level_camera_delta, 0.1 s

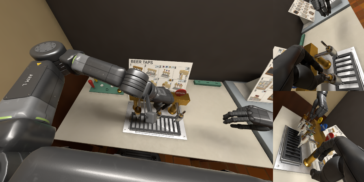R 411 405 129, -36 91 18, -82 -40 41, 26, tips 15 26 124, 24 67 126, 7 68 126, -10 40 66, -21 39 60. L 114 386 193, 8 100 3, -97 9 -22, 0, tips 16 -36 124, 16 -54 126, 6 -45 65, -11 -42 58, -22 -42 52. Base. Head 7 52. Camera 627, 0 80 60, 100 0 0

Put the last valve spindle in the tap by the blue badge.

R500500500500500500501t500499500i500499500m500500500r500500500l500500500 L500503500t501493498i501508497r500500500l500500500 E499500
